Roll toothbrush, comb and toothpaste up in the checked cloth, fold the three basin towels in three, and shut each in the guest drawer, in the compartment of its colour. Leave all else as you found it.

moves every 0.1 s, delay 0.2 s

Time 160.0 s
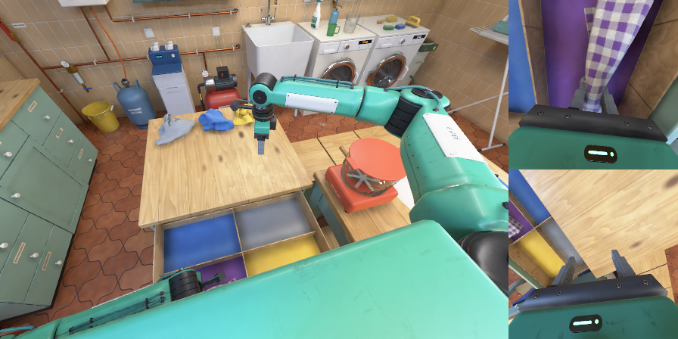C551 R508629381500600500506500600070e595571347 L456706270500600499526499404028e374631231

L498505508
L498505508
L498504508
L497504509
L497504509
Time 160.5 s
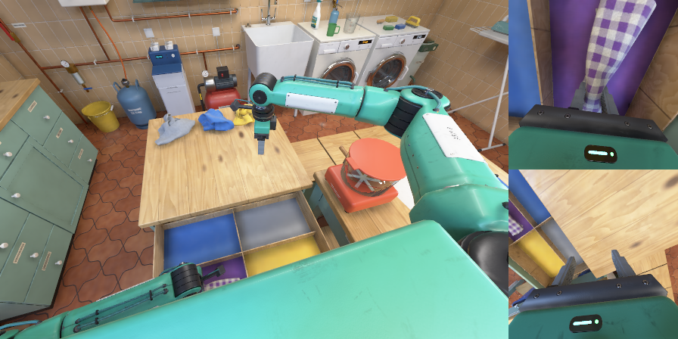C551 R508629381500600500506500600070e595571347 L455710275500600499526499404028e375632233

L497504509
L497504507
L498503505
hold
hold
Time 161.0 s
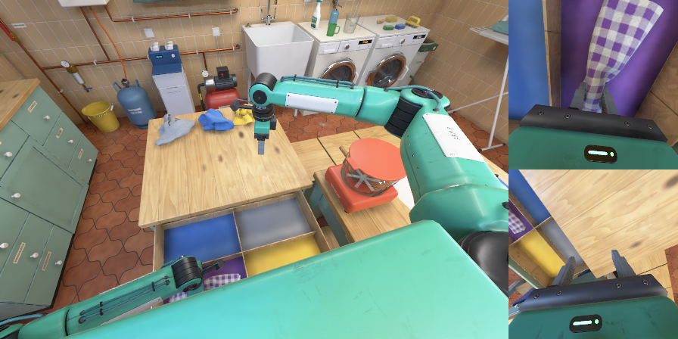C551 R508629381500600500506500600070e595571347 L453712279500600499526499404028e375632236

hold
hold
hold
hold
hold
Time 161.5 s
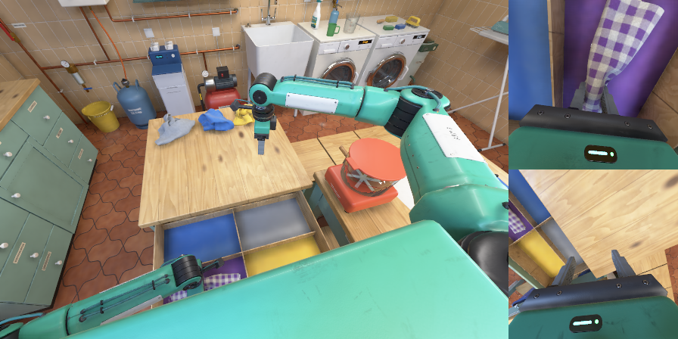C551 R508629381500600500506500600070e595571347 L453712280500600499526499404028e375632236

hold
hold
hold
hold
hold
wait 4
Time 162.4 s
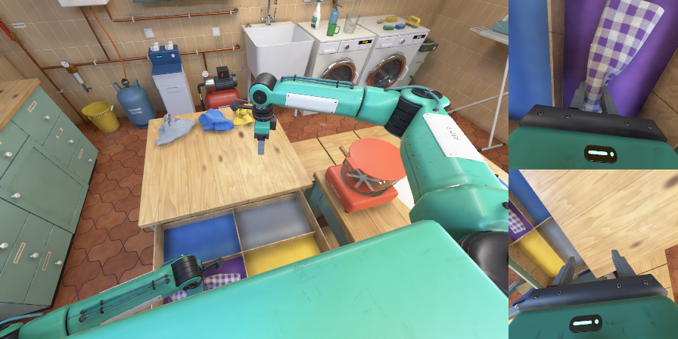C551 R508629381500600500506500600070e595571347 L453712280500600499526499404028e375632236

hold
hold
hold
hold
hold
hold
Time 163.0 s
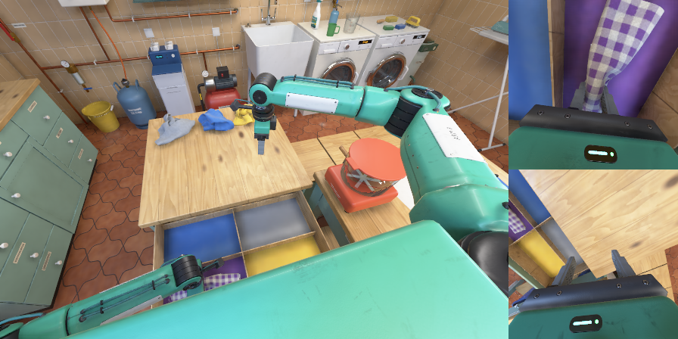C551 R508629381500600500506500600070e595571347 L453712280500600499526499404028e375632236

hold
hold
hold
hold
hold
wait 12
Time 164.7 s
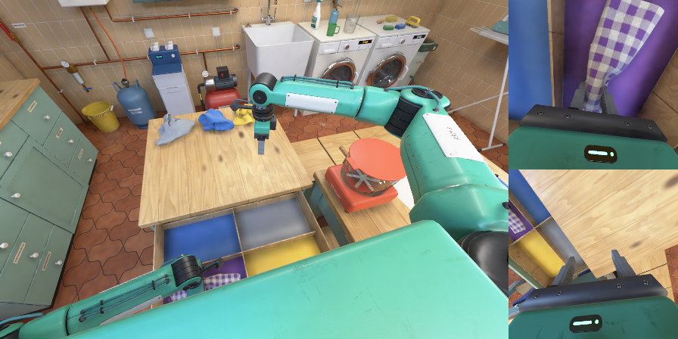C551 R508629381500600500506500600070e595571347 L453712280500600499526499404028e375632236

hold
hold
hold
hold
hold
hold
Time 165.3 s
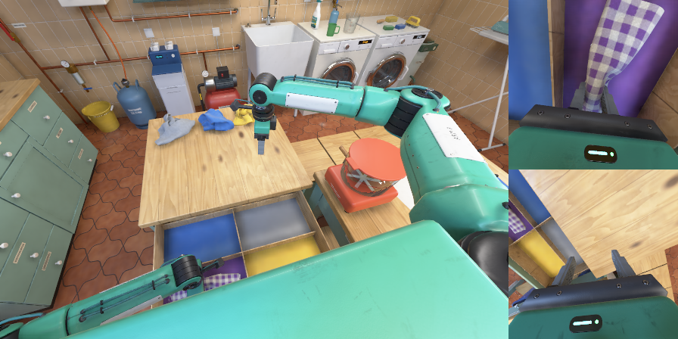C551 R508629381500600500506500600070e595571347 L453712280500600499526499404028e375632236

hold
hold
hold
hold
hold
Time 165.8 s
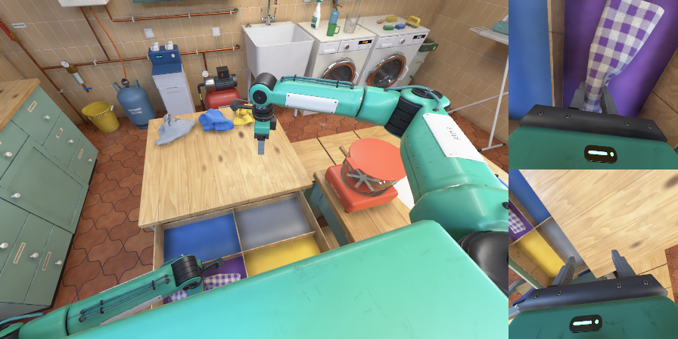C551 R508629381500600500506500600070e595571347 L453712280500600499526499404028e375632236

hold
hold
hold
hold
hold
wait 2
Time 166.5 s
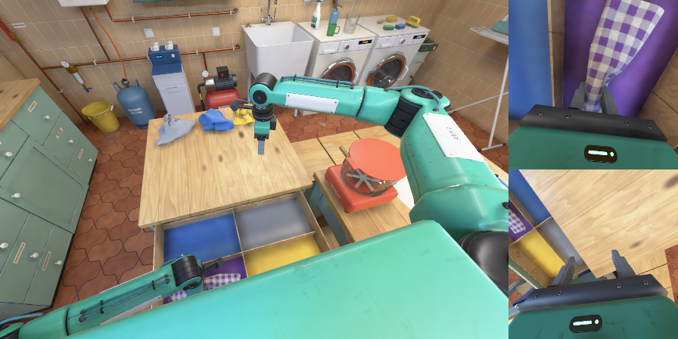C551 R508629381500600500506500600070e595571347 L453712280500600499526499404028e375632236

L500503498
L500504498
L500505498
L500506498500500500500
hold
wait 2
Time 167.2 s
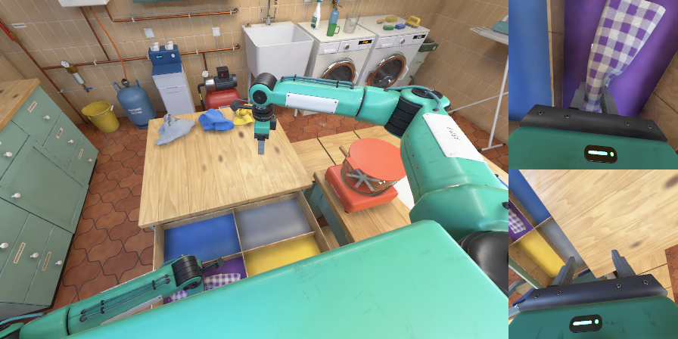C551 R508629381500600500506500600070e595571347 L453713281500600499526499404028e376632236

hold
hold
hold
L500503498500500500524
hold
L500503498
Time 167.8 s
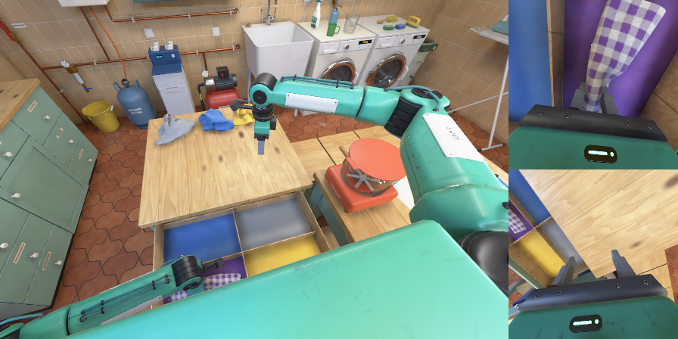C551 R508629381500600500506500600070e595571347 L453713281500600499526499404028e376632236

hold
hold
hold
hold
hold
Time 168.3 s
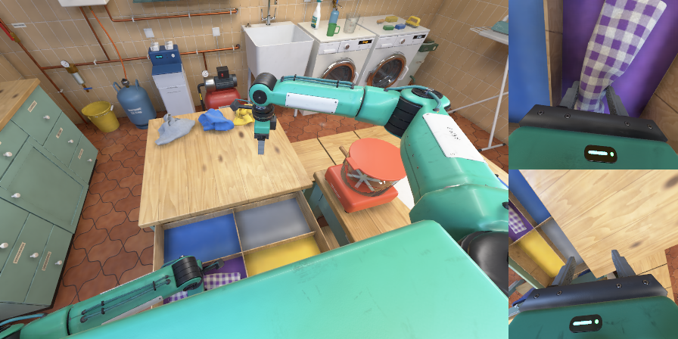C551 R508629381500600500506500600070e595571347 L453714280500600499526499404052e376632236

hold
L500496499e499498505
L500492499
L500487500
L500484499
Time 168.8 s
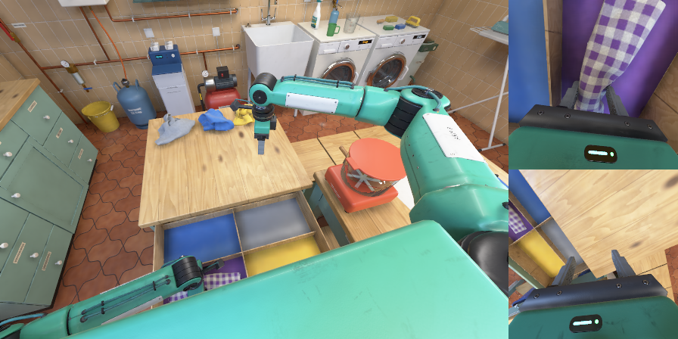C551 R508629381500600500506500600070e595571347 L453713280500600499526499404052e375632236

L500483499
L500483499
L500482500
L500481500
L498479500
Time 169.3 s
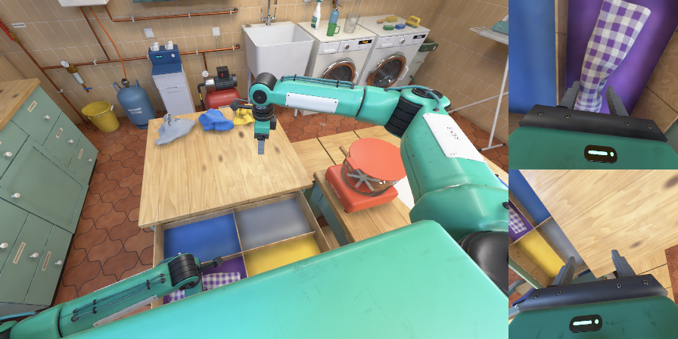C551 R508629381500600500506500600070e595570347 L453705280500600499526499404052e373630237

L495475499
L493471499
L491470499
L491469498
L491470498
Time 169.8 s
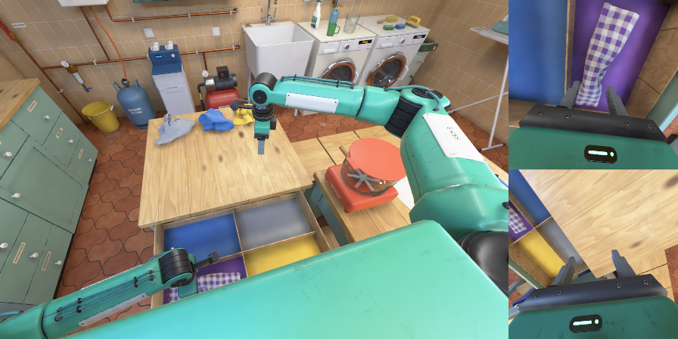C551 R508629381500600500506500600070e595570347 L451692280500600499527499404052e369626237

L493475498
L495482498
L498491499
hold
hold
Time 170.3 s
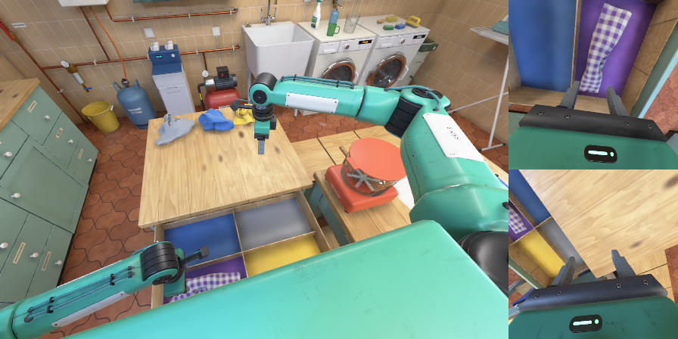C551 R508629381500600500506500600070e595571347 L447679280500600499526499404052e364620237

hold
hold
L496495504501496500493
L491490509501492500500
L486485516501488500493
L482481522502485500500
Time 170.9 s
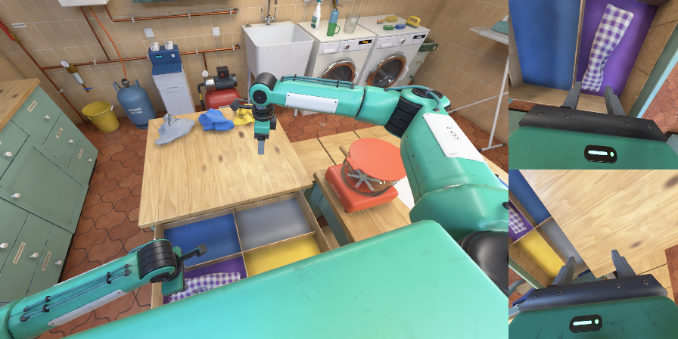C551 R508629381500600500506500600070e595571347 L446677281500600500530500405045e364619237

L481479525503483500493
L481479524503482500500
L481478524503482500495
L481478525502483501500
L481480525502483501500
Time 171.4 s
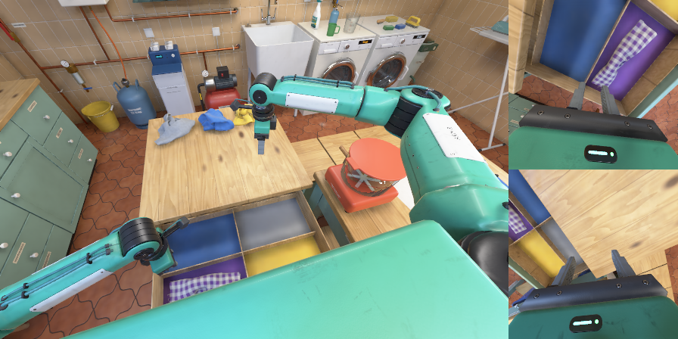C551 R508629381500600500506500600070e596570347 L436667293500600504557503418026e360614237

L481481525503483499500
L480484524502483498500e494489504
L479488523500483496500e495490503
L478490523499484494500
L478493523499484493500
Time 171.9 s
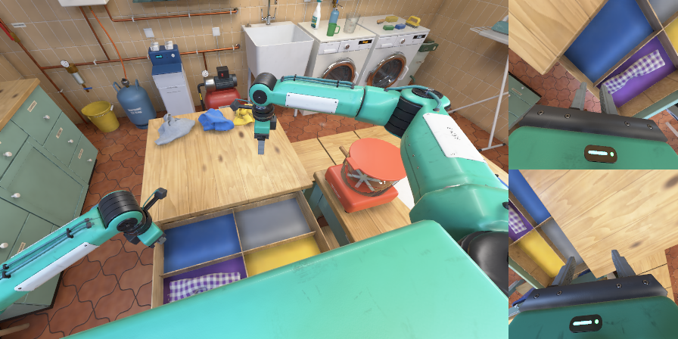C551 R508629381500600500506500600070e596571347 L425657307500600507580504440026e358610239

L478493523499484493500
L479493523499485492500
L478493524499485492500
L478494524499484493500
L478493524498484493500
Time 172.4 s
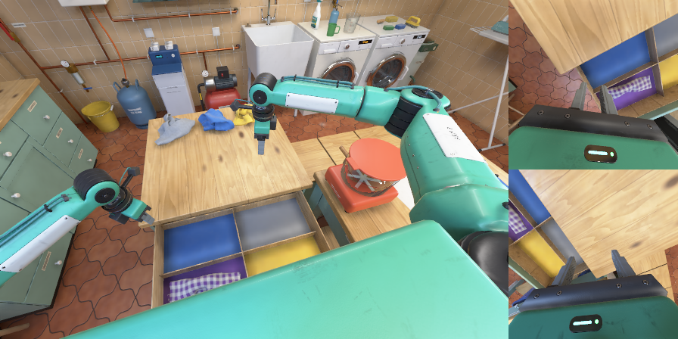C551 R509629380500600500506500600070e596571347 L413653320512599506594490466026e356607239

L478492524498484493500
L478493524499484493500
L478494523499484493500
L478493523499484493500
L478493523499485492500
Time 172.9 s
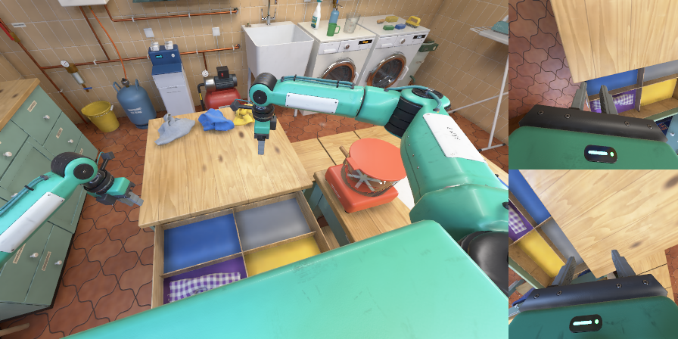C551 R509629380500600500506500600070e596570347 L400650333524597508597477496026e356606241

L478493524499485492500
L478493524499484493500
L478493524499484493500
L479493523499485493500
L483494519499488495500
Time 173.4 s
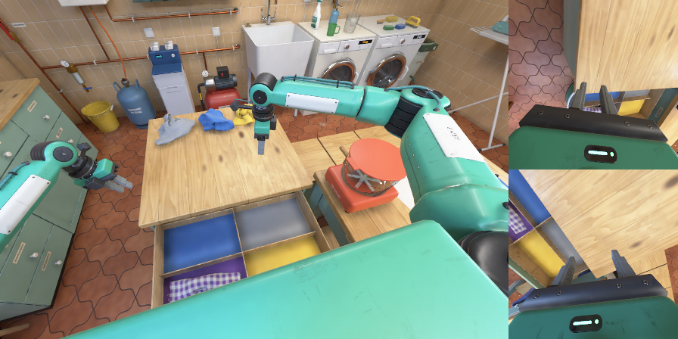C551 R509629380500600500506500600070e596570347 L388647347534593514590463525026e358606246

L489495513499491497500
L494497506500495499500
hold
L501499499
hold
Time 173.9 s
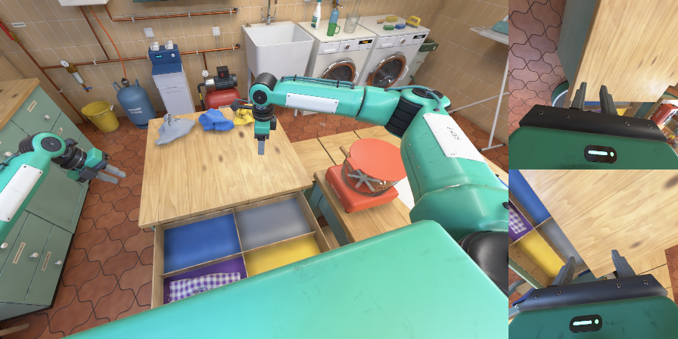C551 R509629380500600500506500600070e596570347 L381645354538590518581457540026e360606251

hold
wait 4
B503500500
B511500500
B523500500
B534500500
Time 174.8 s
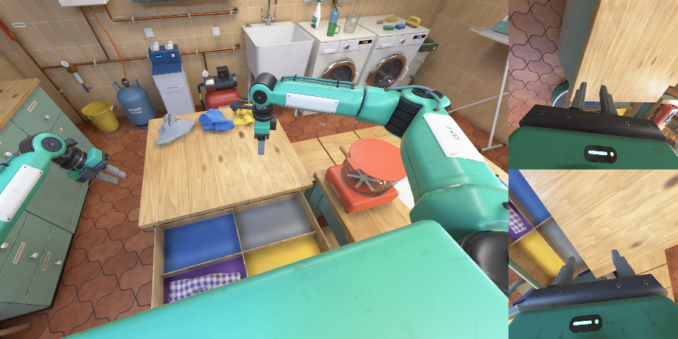C551 R509629381500600500506500600070e596571347 L381645355538591519581457540026e359606252

B542500500
L501500501 B546500500
B545500500
B541500500
B534500500
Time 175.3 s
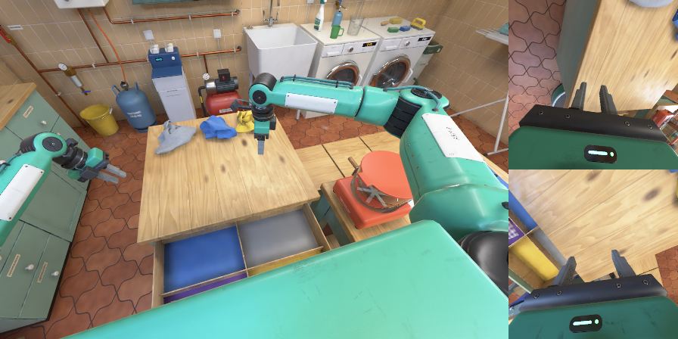C551 R508630381500600500506500600070e596571347 L381645355538591518581457540026e360606251

B524500500
B513500500
hold
hold
hold
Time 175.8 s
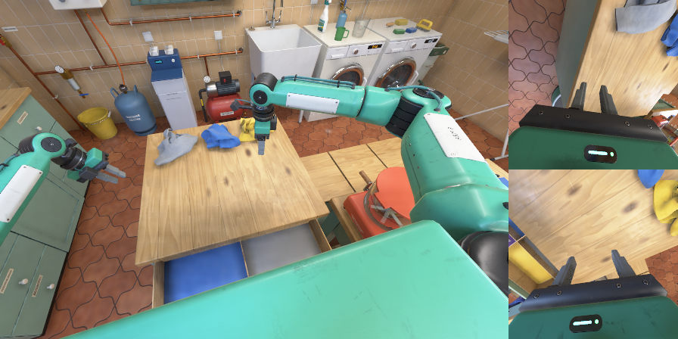C551 R509629379500600500506500600070e597570345 L382645353538591518581458540026e360606249

hold
hold
hold
hold
hold
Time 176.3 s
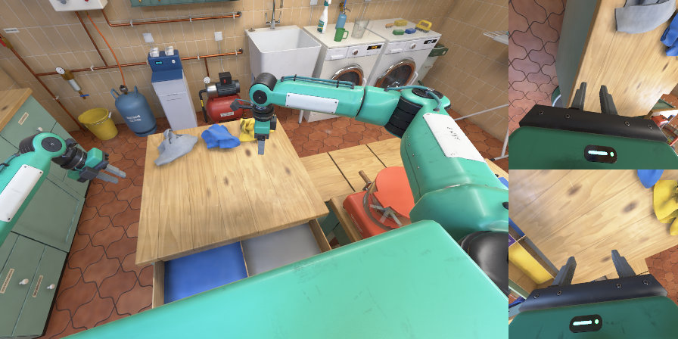C551 R509629380500600500507500600070e596570347 L381645354538591519581457540026e360606251

hold
hold
R501503500e498504501 L501503500e502504503
R501510499e498512501 L501509499e502511503
R501518499e498519501 L501517499e501518503
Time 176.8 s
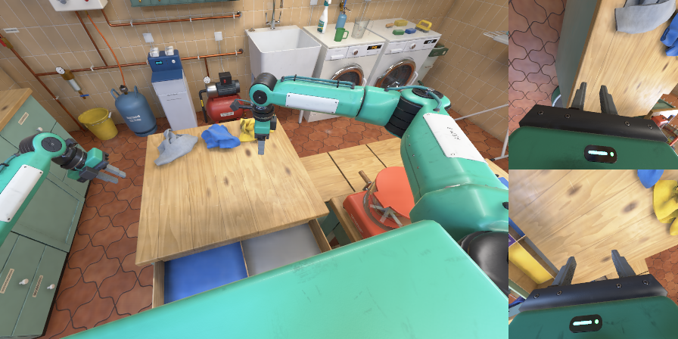C551 R509629380500600500506500600070e596570347 L381645354538591519581457540026e360606251

R500521499e498522501 L501521499e501522503
R500520499e498522501 L500520499e501522503
R501515499e498518501 L500515499e501518503
L501506499
R501500499
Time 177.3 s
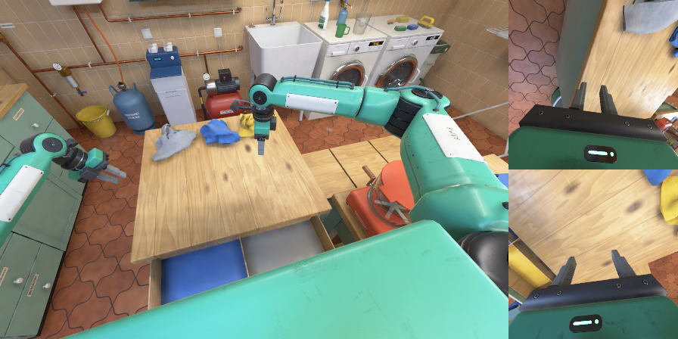C551 R508630380500600500506500600070e596571347 L381645354538591519581458540026e360606251

hold
hold
hold
L500501506501498498500
L499502513503495497500
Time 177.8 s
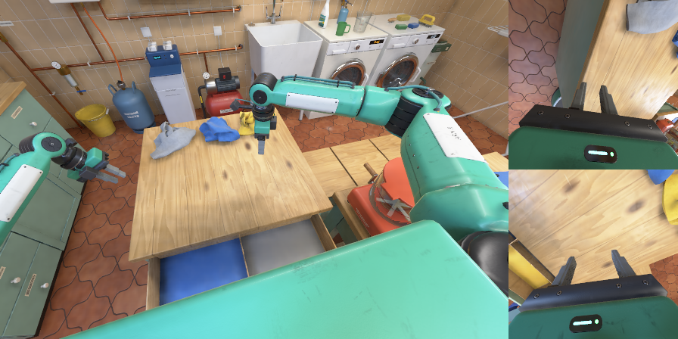C551 R509629380500600500506500600070e596570347 L381645354538591519581457540026e359606251

L498504522505492495500
L496506530506489493500
L496507533507488491500
L496506534508488491500
L495506534508488492500
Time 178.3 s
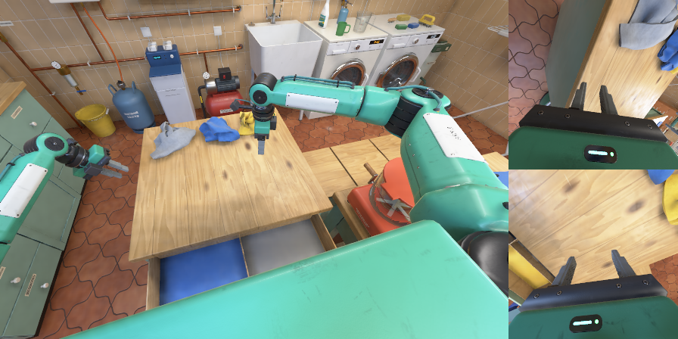C551 R509629380500600500506500600070e596570347 L380647364543586528573449546026e363609255

L495506534507488492500
L495506533507488492500
L495506532507488492500
L496504525506490494500
L497501517505493496500
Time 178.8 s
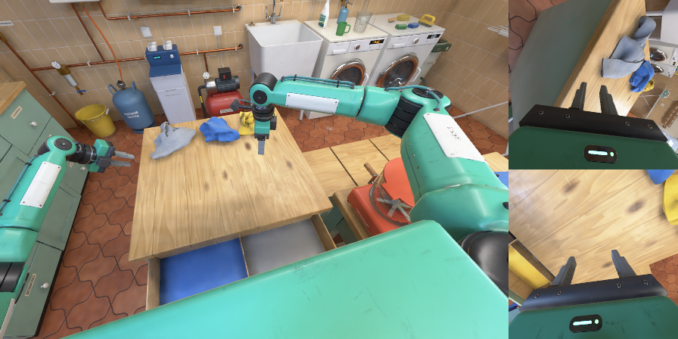C551 R509629380500600500506500600070e596570347 L377651382547573549552432552026e371613264

L498499508503496498500
hold
hold
L501499499
L501499499500500501500
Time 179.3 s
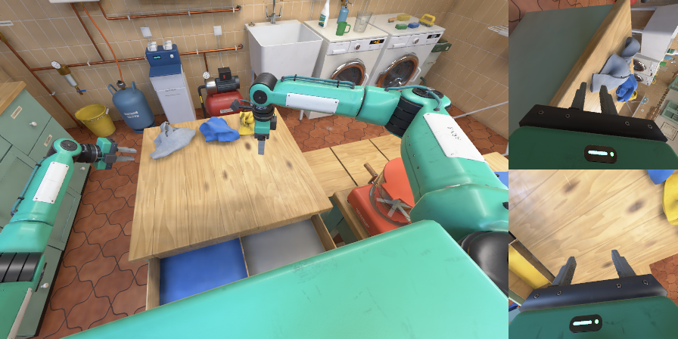C551 R509629380500600500506500600070e596570347 L376653391547566558541425552026e375615268

L503500501498499503500
L504500503497499506500
L508499506495498510500
L510500508493497513500
L510500509492496514500
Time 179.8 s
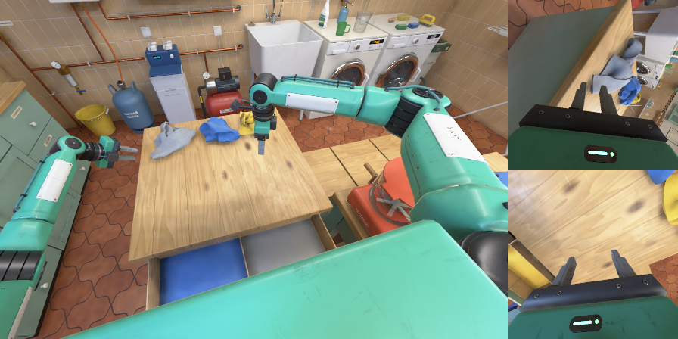C551 R509629380500600500506500600070e596570347 L377653392542571557545430555026e375614269

L509500509492496514500
L509499509492496515500
L509500509492497515500e510485522
L509500508492497515500
L508499508493496515500
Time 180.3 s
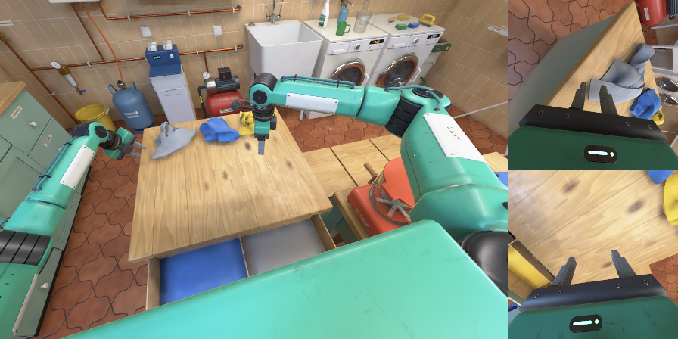C551 R509629380500600500506500600070e596570347 L382654397517587547557453567026e378609277

L509498508493496514500
L508499508493497513500
L507502507494498511500
L506506505496498507500
L504509503
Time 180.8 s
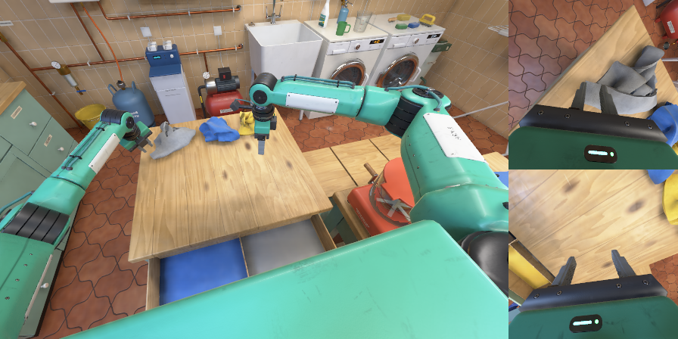C551 R509629380500600500506500600070e596570347 L386654402491593535562478576026e385602288

L502511502500500501500
L501510501
L502507501
hold
hold
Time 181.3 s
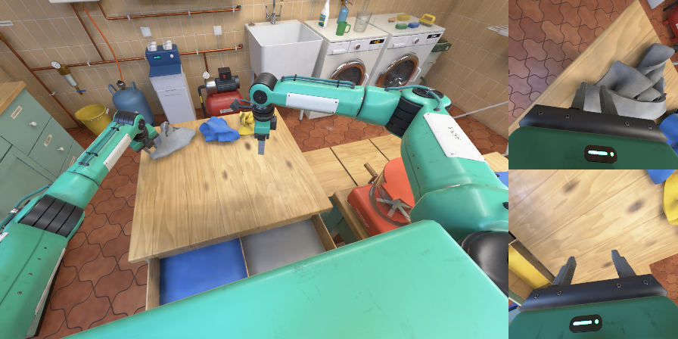C551 R509629380500600500506500600070e596570347 L387660404486594532562482577026e390602293

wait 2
L500499499
hold
L500500499
L501501498
L501504498
L502506497
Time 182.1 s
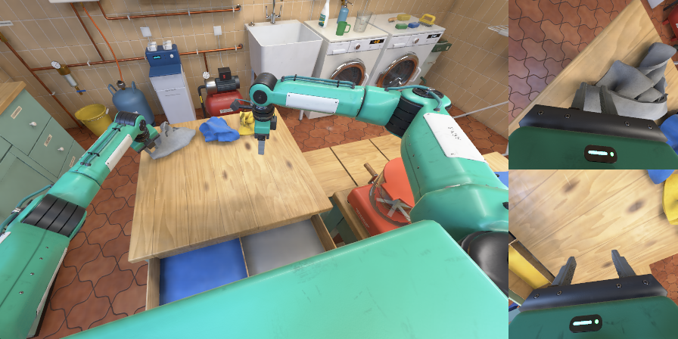C551 R509629380500600500506500600070e596570346 L387660405486594532562482577026e391602293

L502506497
L501504497
L501503498
hold
hold
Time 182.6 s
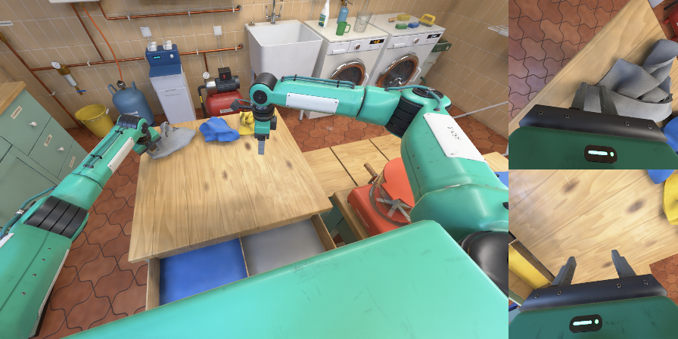C551 R509629380500600500506500600070e596570347 L388663404486594533562482577026e392603293

L500502498500500500497
hold
L500502498500500500497
hold
L500502498500500499497
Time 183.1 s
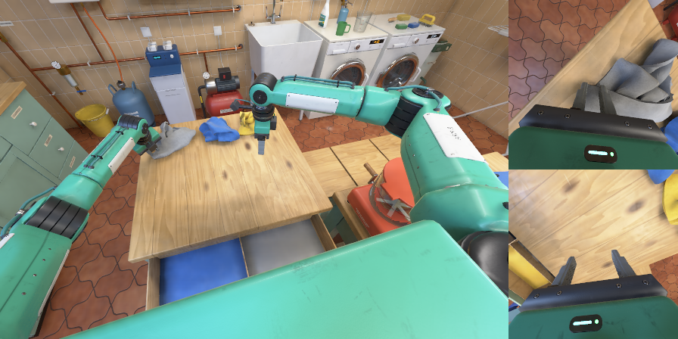C551 R509629380500600500506500600070e596570347 L388663404486593533562482577023e392603293

hold
L500502498500500500497
hold
L501502499500500500497
hold
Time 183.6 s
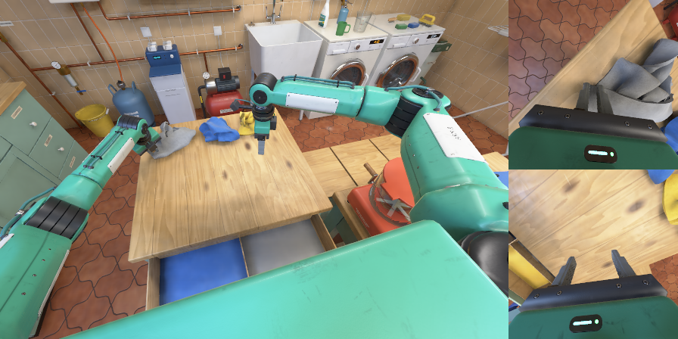C551 R509629380500600500506500600070e596570347 L388663404486593533562482576015e392604293

L501501499500500500497
hold
L500501498500500499497
hold
L500501498500500500497
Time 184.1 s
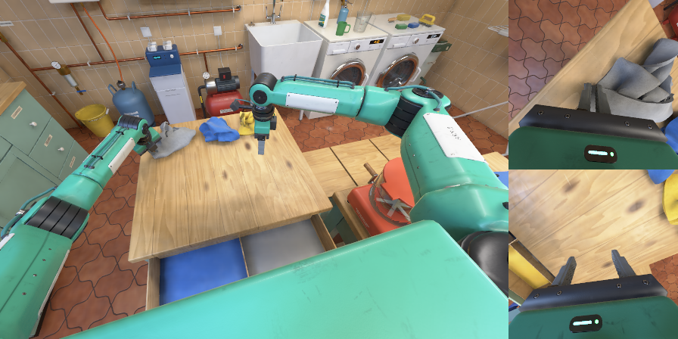C551 R509629380500600500506500600070e596570347 L388663404486593533562482576009e392603293

hold
hold
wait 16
L501497498499502501540
L501493498499506502540
L501488497498510503540
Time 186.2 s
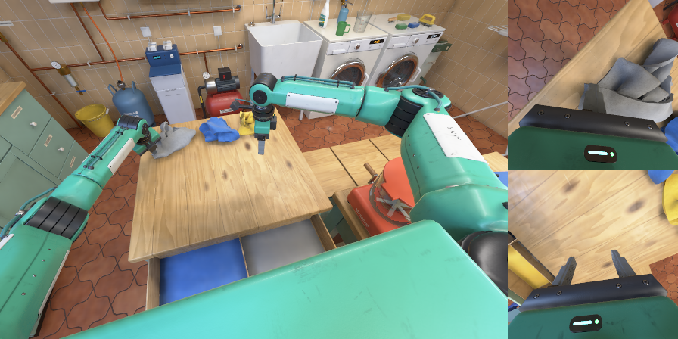C551 R509629380500600500506500600070e596570347 L388663404486593533562482576000e392604293

L501484496498513504519
L502483496498515505500
L502486496498515505500
L502490497498515506500e497492502
L503495496497515507500e498493503
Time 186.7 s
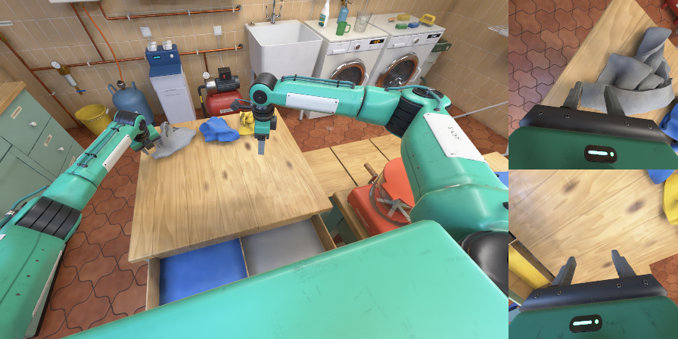C551 R509629380500600500506500600070e596570347 L389658403487594533576489563044e389602292

L503498496497515507500
L503499496497515507500
L502498496497516507500
L503498495497516507500
L503498496498515507500
